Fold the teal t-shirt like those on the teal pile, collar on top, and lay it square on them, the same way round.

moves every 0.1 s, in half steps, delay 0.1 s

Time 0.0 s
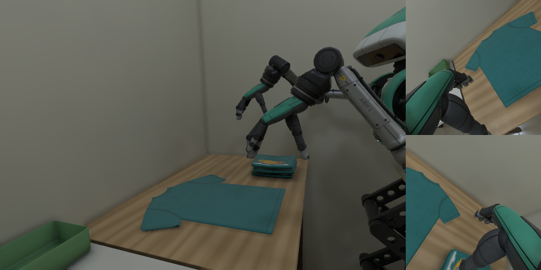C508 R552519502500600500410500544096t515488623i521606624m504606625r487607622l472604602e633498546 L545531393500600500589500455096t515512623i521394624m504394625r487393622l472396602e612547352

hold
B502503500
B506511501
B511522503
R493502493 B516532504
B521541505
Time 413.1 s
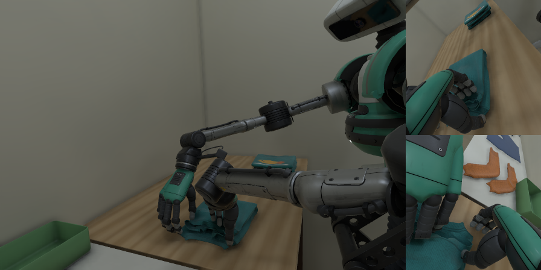C508 R486579405507599511445513417048t515515624i521578625m504579626r487579622l472581609e564517465 L515579391502599516487516402047t515484624i521422625m504422625r487421622l472419610e551514292

R501510502500502500500 L500508500500498500500
R501506502 L500504500
hold
L500500500
hold
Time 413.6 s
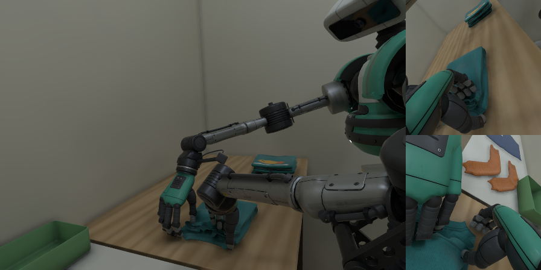C508 R486581405508599511444513418048t515515624i521578625m504579626r487579622l472581609e565517464 L515580391502599516488516402047t515484624i521422625m504422625r487421622l472419610e551515292

hold
L500500500
R500504500 L502504499500498500500
R500508500 L500508497
R500510500 L500510497
R500508500 L500510500
R500508500
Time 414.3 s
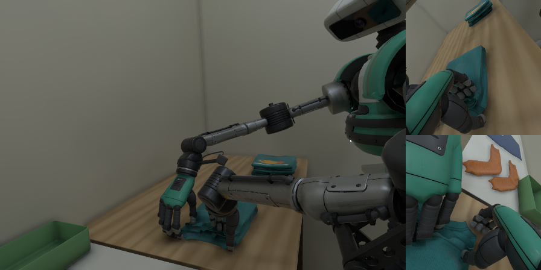C508 R486582405507599511444513418048t515515624i521578625m504579625r487579622l472581609e565518464 L515581391501599516489516402047t515484624i521422625m504422625r487421622l472419610e551515292

R500510500500500500500i500501500 L502508499
Rm501500500 L502506499
R501508502 Lt500501500
Ri500502500
Ri500503500m500501500
Rt501502500 Li499500500
Ri500503501
Ri500501501r500497500l500497500 L500506500r500503500l500502500
R501508502502500499500t501508499i500497500m500498500r500494500l500494500 L500508500t501493500i500504500m500502500r500506500l500506500
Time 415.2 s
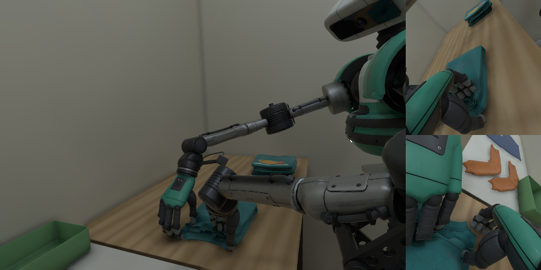C508 R486582405507599511444513418048t515515624i521577625m504579625r487578622l472580609e565518464 L515581391501599515489516402048t515484624i520422625m504422625r487421622l472420610e551515292

Rt501515498i500493499m500496499 Lt501485498i500508499m500504499
R502510503t502523496i500489498m500493499 L501508502t502477496i500512499m500506499
Rt502524494i500487498m500492499r500497500l500497500 Lt502475494i500513498m500508499r500504499l500503500
Rt501515497r500496500l500496500 Li500511498m500508499r500505500l500505500
Rt500505499i500496500m500496500r500494500l500494500 L499506498t500495499r500506500l500507500
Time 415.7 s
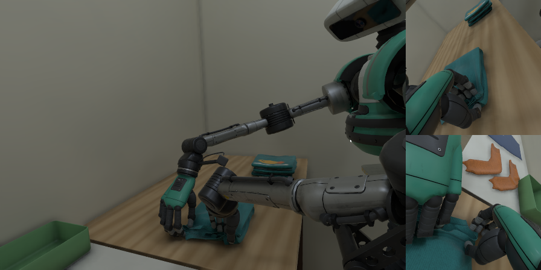C508 R487582406507599511444513418016t517537620i521565623m504570624r487571622l472573609e565518464 L515582391501599516489516402013t516460620i520433624m504430624r487430621l472427610e551515292

Rt499497502i500500501m500497500r500494500l500494500 Lt500503502i500504500m500504500r500506500l500507500
R500508500t499495502r500495500l500495500 L499508498t499507503i500502500r500505500
Rt499494502i500501501m500498501 L499508498499500498500t500507503i500501501m500502501r500504500l500503500
Rt499494502r500498500l501498500 Lt500506502r500503500l500502500
Rr500498500 Lt500504501
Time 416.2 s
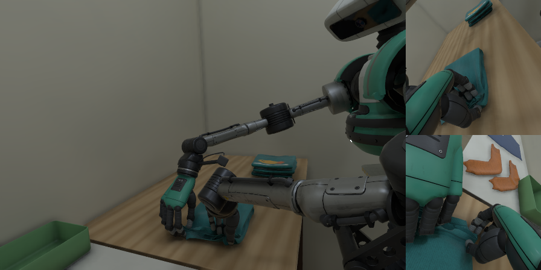C508 R487582405507599511444513418018t516534622i521566625m504568625r487564622l472566610e565518464 L515582391502599516489517402019t516467623i520434625m504432625r487436622l472434610e551516292

Rl500499500 Ll500501500
R501510504502500499500t500494502i500502500m500501500r500502500l500502500 L502510499t500503500i500499500m500500501r500499500l500498500
Rt499494502m499500500r500504500l500503500 Lt500504500r500497500l500496500
R501510504503500498500t499493502r500505500l500505500 L500508500500500500500t500504501i501498500r500495500l500495500
R501510504505500496500t499497502i500498501m500497500r500501500l500501500 L500508500502500499500t500501501i501501500m500503500r500499500l500499500
Rt500503500i500498500m500498500r500496500l500497500 L500508500503500498500t500495500i500502500m500501500r500503500l501504500
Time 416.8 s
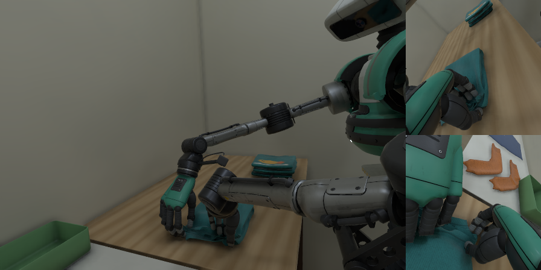C508 R487582405508599513444515418022t515531623i521567625m504568625r487567622l472569610e564518463 L515582391501598517489517402024t515472624i521434625m504433625r487433622l472431610e551516292

R502510506503500498500t501513496i500493498m501496498l500495500 L500510500503500498500t501485496i500507499m500504499
R502510506505500496500t502523492i500487496m500493498r500495500l500495500 L500510500506500498500t502476492i499512497m500507498r500504500
R501508504505500496500t502522492m500493498 L500506500507500500500t502479492i500512496r500503500l500502500
R498506501503500498500 L500508497507500500500m500506498r500503500l500502500
R498506501503500498500i499492498m500496499r500498500l500498500 L500508497508502497500i500511497m500505499l500503500
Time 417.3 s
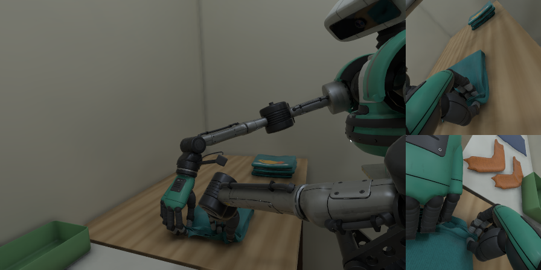C508 R487582406510598516445519419006t516540621i521561624m504562624r487561622l472564610e564517461 L515582392502597523489523403005t515458620i521438624m504437624r487438622l473436610e552516291

R501508502503500498500i499491497m501495498 L500508497506502498500m500505499
R501508502503500498500t502515494i499490497r500498500l500498500 L500508500506500498500t502488496m500506499r500502500
Rl500498500 L500508500504500499500t502487495i499512496r500503500l500501500
R500508503m500495499 L502508499502500499500i499512496m500506498l500502500
Ri500489497m500494499r500499500 L502508499t502486494i499513496m500507498r500503499
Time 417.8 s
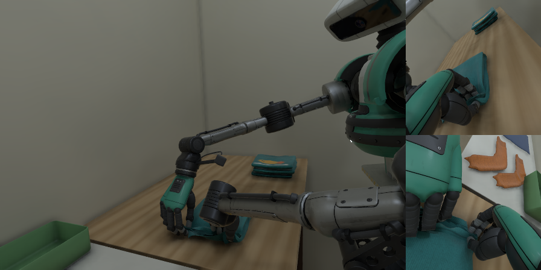C508 R487582406512598518445521419005t515541621i520561624m505562624r487559622l472561610e564516460 L515582392503596529489529405004t515458621i521439625m504438625r487441622l473439610e553517291

R501508504t502516494
Rm500494498r500498500l500499500
Ri499489496 Lt503485494l500501500
Rt502517493i499488496m500493497l500498500
Rr500499500
Li500513496m501507498r501502500
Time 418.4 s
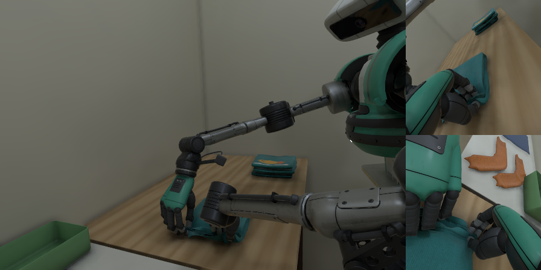C508 R487582406511598518445521419004t515542622i521561625m504561625r487556622l472558610e564516460 L515582392503596529489530405004t515458621i521439625m504439625r488442622l473442610e553517291

Ll500501500
hold
Ri500487496 Lt502484493i499514495r500503499
R501506504 L501506502
R502500506499500498500 L501502502497502500500
R500496507497500500500m501492498r500499500 L502496503496502501500
R502492506t502517493l500499500 L504492505494502499500m500507497r500502500
R502488506498500501500 L504488505494504499500
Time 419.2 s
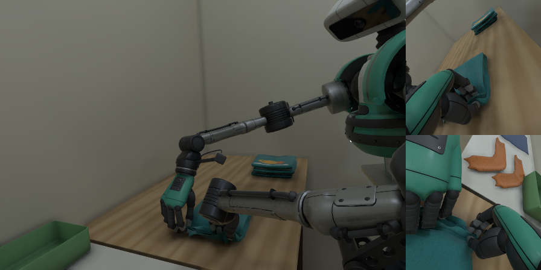C508 R488581407512598517445520419002t516543622i522561625m504560625r487556622l472558610e564516463 L515581393503596527488527404003t515458621i521439625m504440625r487444622l473442610e553517291

R503486508497498502500i499486495m500493497r500499500 L505486506496504501500l500501500
R505484506t502518492l500499500 L505484506496504501500
R506482508497498502500m500492497 L505482506496502501500
R504480509497498502500 L506480508494504502500
R504482509496498501500r500499500 L507480510493504500500
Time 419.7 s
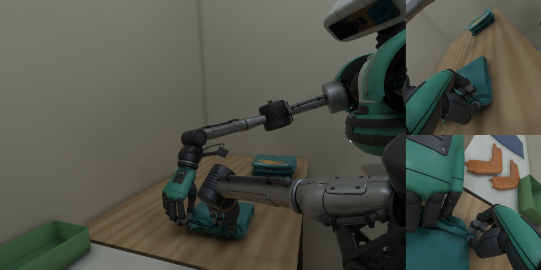C508 R488576409509599514446517418002t516543622i522560625m504560626r487555622l472557610e565516468 L516577394503597522485523404003t516458621i521439625m504440625r487444622l472443610e551515292

R504482509497496500500 L507480513496504501500
R505482511498496501500 L507482513496504501500
R505482511498498501500 L505482511496504501500t502483493
R505482511498498501500l500499500 L505484511496504501500
R505484511498498501500 L505484511496504501500
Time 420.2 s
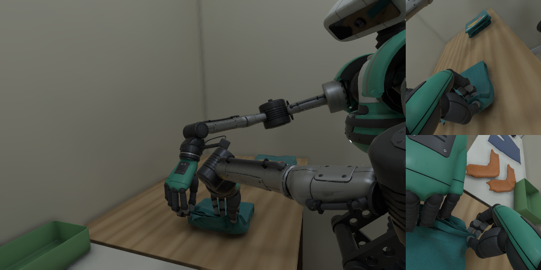C508 R490572412508599512448515416002t516543622i522560625m504559626r487554622l472556610e566515473 L518572397503598518481518403003t516458622i521439625m504440625r487444622l473443610e549515294

R504486509497496502500i498486495 L507486513496504501500i499515495m500507498
R503488508 L505488511
R502490506 L503490508497502500500r500501500
R502494506 L502494503t502482492r500502500l500501500
Li499516494
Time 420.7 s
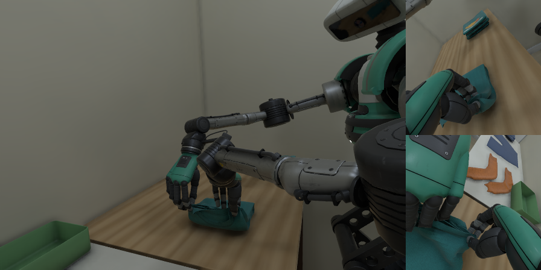C508 R490569414506599511449513415002t515543622i520561625m504559626r487554622l472556609e567514476 L519569399504599515479515403003t516458622i521439626m504441625r487445622l472444610e547516296

Ri500485495 Lm501507497
hold
Rt502519492
Rm500492497r500499500
L501498502
R504494505497498500500l501499500 L505494506498502501500
R507488513t502520491i498485494m501492496 L507488513
R509484516498498501500 L509482516498504501500
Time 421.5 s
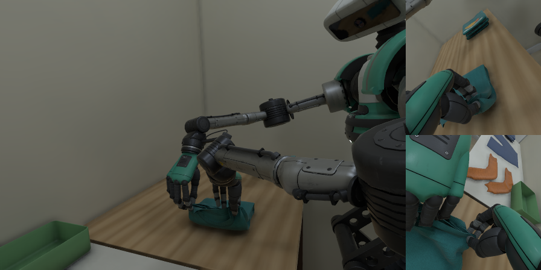C508 R491568414507599510450512414001t516543623i522560626m503559626r487553622l472555610e568514478 L519568400503599514478515403003t516458622i520439626m504441625r487446622l472444610e546516297

R510482517498498501500 L510480517
R511480519498498501500 L509478519497504500500
R511478522498498501500 L510476520496504501500
R509476523498498501500e510488527 L512474523496504501500
R510474525496496501500e510488527 L513474525497504500500
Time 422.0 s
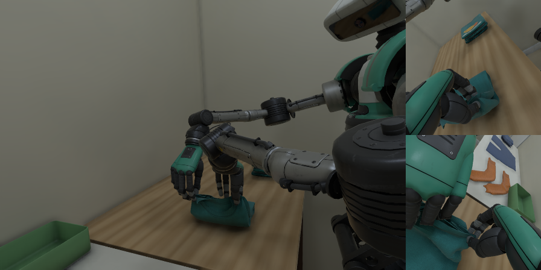C508 R494563419505600509452510413001t516543623i520560626m504559625r487553622l473555609e570513485 L522562405503599511475512404003t516458622i520439626m504441625r487446622l472444610e543516301

R513472525 L513472525498504501500
R515470524498496501500 L513470525497506502500
R515470524497496502500 L514468527496506501500
R513470525496496501500 L516468528496504501500e477490526
R513468525 L514468527496504501500
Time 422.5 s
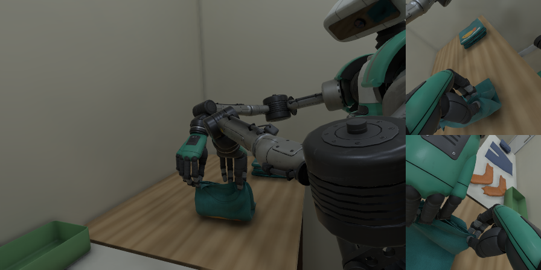C508 R497555426503600506455506411001t516543623i520560626m504559625r487553622l473555609e574511492 L525555412503600508470509405003t516458622i520439626m504441625r487446622l472444610e537516307

R515466524498496501500 L513466525497506502500
R515466524497496502500 L513466525497504502500
R513466525 L513466525496502501500
R512468523497498500500 L513466525497502500500
R511468522497498500500 L512466523498504501500
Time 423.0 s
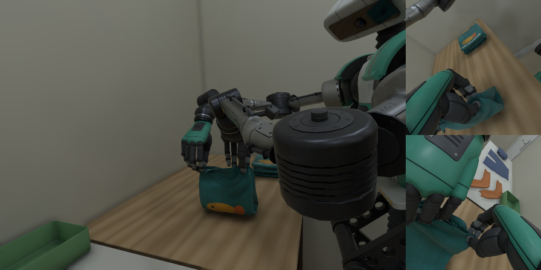C508 R501546433501600503457504410001t516543623i520560626m504559625r487553622l473555609e578508498 L529546419502600504467505406003t516458622i520439626m504441625r487446622l472444610e532514315

R510468520497498500500 L512466521497504502500
R510470520498496501500 L511468519
R510472517498496501500 L510470517497502500500
R510474517 L509472516497502500500
R508474514497498500500 L509474516498502501500
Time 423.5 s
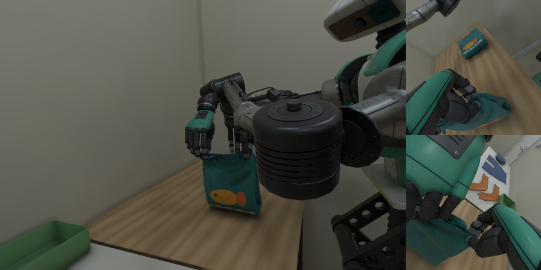C508 R503538438501600501459501409001t516543623i520561626m504559625r487553622l473555609e581506501 L532537424501600502465502407003t516458622i520439626m504441625r487446622l472444610e528511322

R507476513 L509476516498502501500
R508480511e507488510 L508480514498502501500
R506484508e506488508 L507484510
R502490503498498501500 L504490505
hold
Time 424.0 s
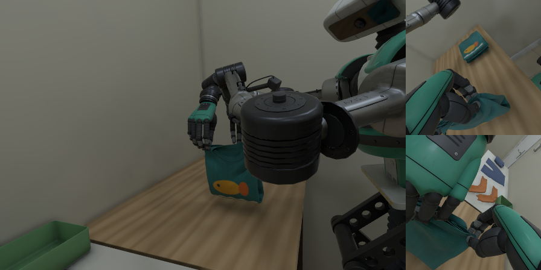C508 R505533441500600500460500408001t516543623i520561626m504559625r487553622l473555609e583504503 L534532428500600500463500407003t516458622i520439626m504441625r487446622l472444610e526509327

R500500500500500500500
L502500499
hold
hold
hold
